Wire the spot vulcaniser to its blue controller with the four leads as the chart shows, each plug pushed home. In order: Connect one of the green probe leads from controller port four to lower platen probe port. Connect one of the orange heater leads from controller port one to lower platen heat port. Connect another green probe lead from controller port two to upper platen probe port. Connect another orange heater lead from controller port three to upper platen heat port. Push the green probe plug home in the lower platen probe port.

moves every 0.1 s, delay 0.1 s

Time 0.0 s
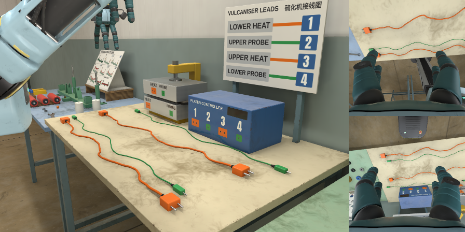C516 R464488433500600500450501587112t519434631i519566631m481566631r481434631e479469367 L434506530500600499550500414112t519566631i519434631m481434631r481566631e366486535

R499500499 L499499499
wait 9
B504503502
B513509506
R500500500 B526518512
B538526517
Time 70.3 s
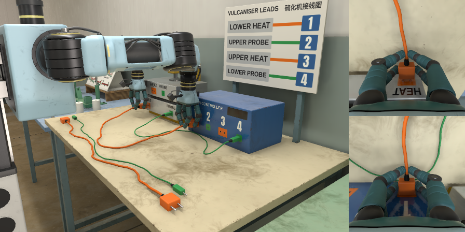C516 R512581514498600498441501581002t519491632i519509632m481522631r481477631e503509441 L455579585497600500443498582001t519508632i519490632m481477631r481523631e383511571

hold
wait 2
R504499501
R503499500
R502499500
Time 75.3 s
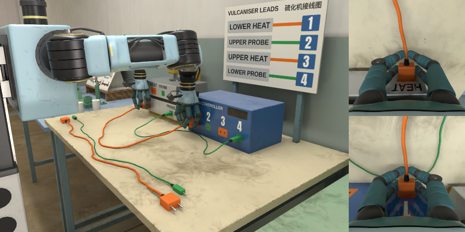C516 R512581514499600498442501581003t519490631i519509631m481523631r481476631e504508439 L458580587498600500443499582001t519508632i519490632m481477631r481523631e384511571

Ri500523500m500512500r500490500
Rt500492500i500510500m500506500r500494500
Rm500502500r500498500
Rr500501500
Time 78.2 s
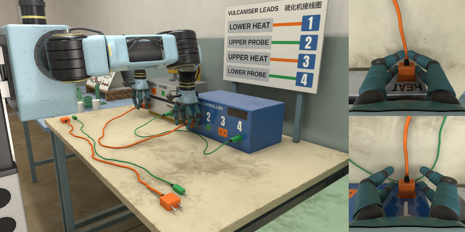C516 R511580513499600498441501581051t519467631i519534631m481534631r481467631e504508439 L458580587498600500443499582001t519508631i519490632m481477631r481523631e385511570

L497499497t500524500i500477499m500490500r500510500
Lt500526500i500474500m500489500r500511500
Lt500514500i500483500r500509500
Li500494500m500496500r500504500
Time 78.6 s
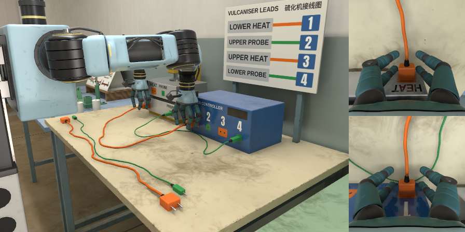C516 R511580513499600498441501581051t519467631i519534631m481534631r481467631e504508439 L457580586498600500443498582031t519525631i519477631m481472631r481528631e385511571

Lt500500501m500499500
Lt500499500
L500499498
hold
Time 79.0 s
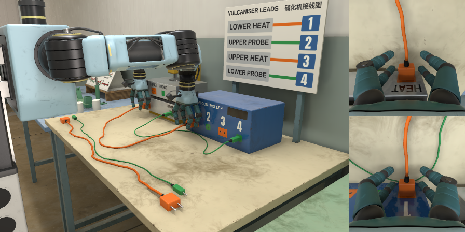C516 R511580513499600498441501581051t519467631i519534631m481534631r481467631e504508439 L457580587498600500443498582051t519534631i519467631m481466631r481534631e385511570

R499500498 Lr500499500
hold
R498500498
R498500497
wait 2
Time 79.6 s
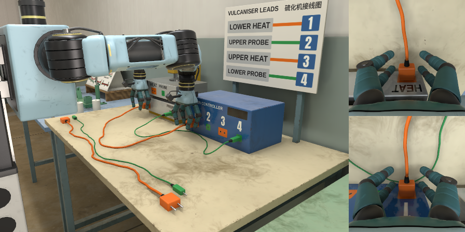C516 R511581513499600498441501581051t519467631i519534631m481534631r481467631e504508439 L457580586498600500443498582050t519533631i519467631m481466631r481533631e385511570

R499499498
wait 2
R499498499 L500497499
R499492499e499493502 L500491499e503492500
R499482499e499486502 L500482499e502486499
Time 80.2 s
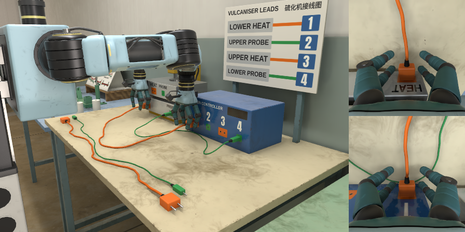C516 R511580513499600498441501581051t519467631i519534631m481534631r481467631e504508438 L457580586498600500443498582050t519533631i519467631m481466631r481533631e385511570

R499472498e500478501 L499472498e501477500
R499469498e500474501 L499469498e502474499
R499467498e499471501 L499467498e502470499
R500472498e499473503 L499472498e503474499
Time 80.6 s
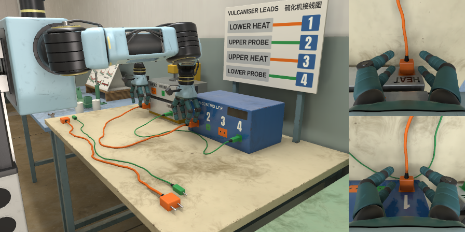C516 R511574513499600498441501581051t519467631i519534631m481534631r481467631e504502438 L457573586498600500443498582050t519533631i519467631m481466631r481533631e384505571

R500473499e499474502 L499472499e502473500
R500476499e499476502 L499476499e502475500
R500482498e499480503 L500482499e503478499
hold
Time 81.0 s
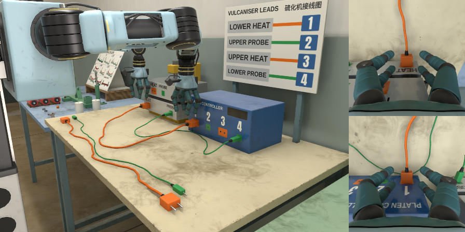C516 R511566513499600498441501581051t519467631i519534631m481534631r481467631e504493438 L457565586498600500443498582050t519533631i519467631m481466631r481533631e384497571

L500495498
hold
R499499499
hold
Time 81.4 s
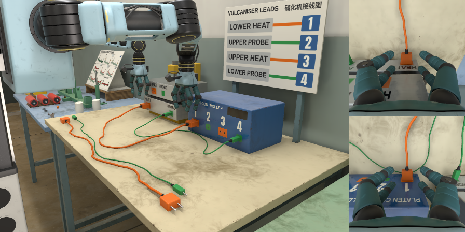C516 R511563512499600498441501581051t519467631i519534631m481534631r481467631e504490438 L457562586498600500443498582050t519533631i519467631m481466631r481533631e385493570

hold
R499499497500501500500 L498499498500499500500
R499500495500503500500t500501500i500498500m500499500r500501500 L496499498500498500500i500501500m500501500r500499500
R499500491500505500500t500505499i500493499m500493499r500507499 L492499498500496499500t500496500i500506500m500506500r500494500
R499500487500507500500t499500500i500499500m500499500r500501500 L488499498500493499500t500500501i500500501m500500501r500500501
R498500483500509500500t500504500i500495500m500494500r500506500 L483499498500491499500t500496500i500505500m500505500r500495500
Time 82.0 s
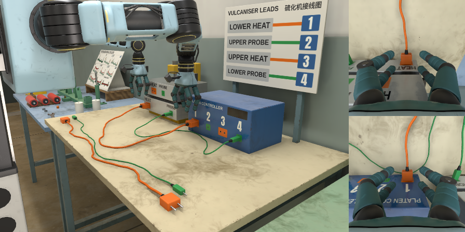C516 R510563512499600498443501582047t519468631i519532631m481532631r481468631e504490438 L457562586498600500441499581048t519532631i519468631m481468631r481532631e384493571

R497499478500511500500t500501500i500499500m500499500r500501500 L479498497500488500500t500499500i500501500m500501500r500499500
R495498473500514500500t500501500i500501500m500500501r500499500 L475498497501486500500t500499500i500501500m500501500r500499500
R494497468500516500500t500501500i500499500m500499500r500501500 L471498497501484500500t500499500i500501500m500501500r500498500
R494498464500518499500i500500501m500501500r500500501 L469498496500482500500i500501500r500499500
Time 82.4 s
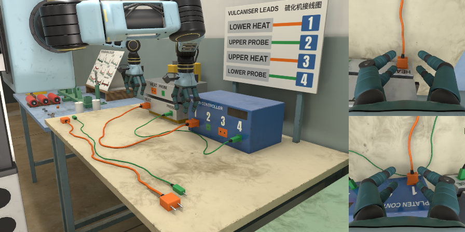C516 R510563506499600499452501588043t519470631i519529631m481529631r481471631e507489432 L451562586499600500433499574043t519530631i519471631m481470631r481529631e378493571

R494500461500519499500i500499500m500499500r500501500 L467498495500480499500
R494500459500520500500t500504499i500494499m500493499r500506499 L466499495500479499500t500496499i500506499m500506499r500494499
R494500458500521500500t500502500i500498500m500498500r500502500 L465500495500479500500t500497500i500502500m500503500r500498500
R494500457500521500500t500503500i500494499m500495499r500506499e505494461 L465500494500479500500t500496499i500506499m500506499r500494499
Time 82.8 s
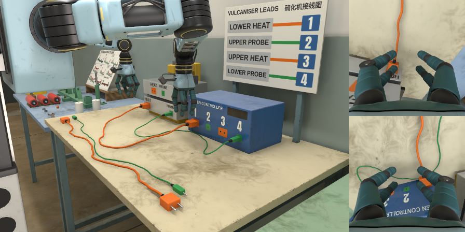C516 R508563497500600499468501595041t519471631i519529631m481529631r481471631e510487421 L443562585499600501421499561041t519529631i519472631m481471631r481528631e367493571

R493501456500521500500t500499500i500501500m500501500r500499500e503494462 L465500494500479500500t500499500i500501500m500501500r500500501
R494501455500521500500t500503500i500495499m500495499r500505499e501493462 L464501494500479500500t500498499i500505499m500504499r500495499
R493502454500521500500t500502501i500500501m500500501r500500501e499496461 L463502494500479500500t500499501i500500501m500501501r500500501
R493502452499521500500t500503499i500495499m500495499r500505499e498499458 L464502494500479500500t500498500i500504500m500504500r500495499
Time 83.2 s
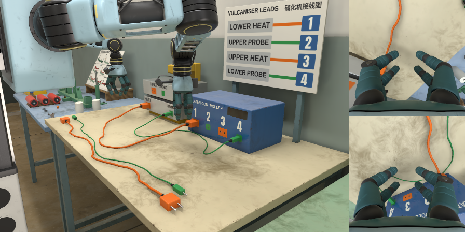C516 R507563482500600500492500600035t519474630i519525630m481525630r481475630e511485409 L431562584500600501408499540033t519525630i519476630m481476630r481524631e357493569

R493501452499521500500t500502501i500500501m500500501r500500501 L464502494500479500500t500498501i500500501m500500501r500500501
R493501452499521500500t500503499i500496499m500496499r500504499 L465502493500479500500t500497500i500505499m500505499r500495499
R493502453500521501500t500499501i500501501m500501501r500499501 L465503493500478500500t500499500i500499500m500499500r500502500
R493502451500522501500t500500501 L463502491500477500500r500502500
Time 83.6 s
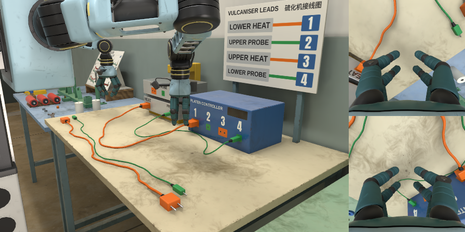C516 R505564468501600500514500599029t519477631i519522631m481522631r481478631e510485395 L420563582500600501402500519028t519523631i519479631m481478631r481521631e346493566

R494502449500522500500t500500501i500500501m500500501r500500501 L460502491500476500500
R493504444499524500500t500501500i500501500m500501500r500499500 L457504489500475500500r500501500e463503476
R492505438499525500500i500500499 L454506488499474500500e463503474
R492508434499527500500i500501500 L453509487499473500500e464503471
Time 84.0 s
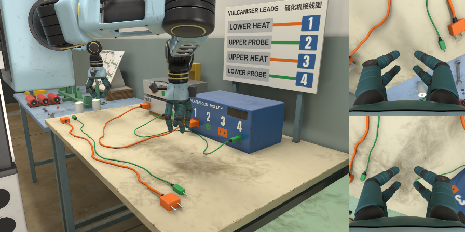C516 R503564453500600500537500593029t519477632i519522631m481522631r481478631e506487379 L409564580500600501400500494028t519522631i519478631m481477631r481523631e336493560

R491510433499527501500i500499500m500499500r500501500 L454510486499473501500e465501470
R491513433499526501500m500499500r500501500 L456513487500474501500t500497499i500505499m500505499r500494499
R490514435499525501500i500499500 L459514489500475501500t500501500i500499500m500499500r500500501
R490516441499522500500 L463516491500478500500t500497500i500504499m500504499r500496499
